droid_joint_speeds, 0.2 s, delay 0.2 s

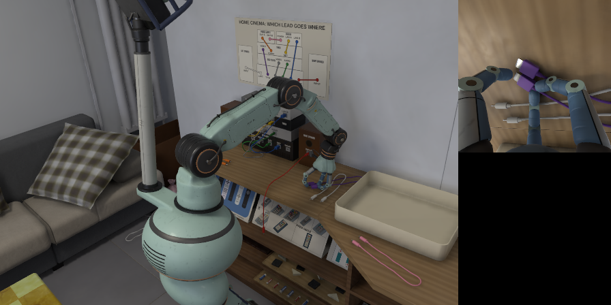R joints 13 58 74 11 53 24, 525 -99 4, -17 17 -97, 68 -69 -24, 29, tips 0 -47 141, 9 4 135, -9 4 135. Torso joints 277. Base. Camera -715 -866 923, 61 65 -45, 70 -71 -7

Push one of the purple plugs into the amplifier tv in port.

[0.00, 0.00, 0.00, 0.00, 0.00, 0.00, 0.92, 0.000, 0.000, 0.000, 0.000, 0.000, 0.000, 0.007, -0.002, -0.002, 0.000, 0.000, 0.000, 0.00]
